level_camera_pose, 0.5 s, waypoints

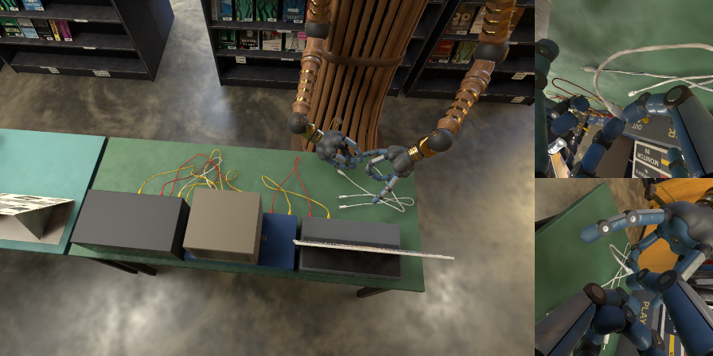R 323 1157 592, 82 40 -40, -18 -49 -86, 0, tips 0 15 156, 17 0 178, 0 -24 111, -17 0 179. L 379 1176 539, -70 70 -15, 72 67 -17, 6, tips 0 12 161, 115 0 177, 0 -13 161, -115 0 177. Base. Camera 2061, -2 91 41, 100 3 0
R581789398582540460482451414000t500500500i500500500m500500500r500500500 L595794385430570485572567483006t500500500i500500500m500500500r500500500 B500500500

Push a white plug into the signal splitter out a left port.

R584791396582540460482451415000t500504493i501500500m500498502 L595794384431567475569572502000t500493494i501500500m501508495
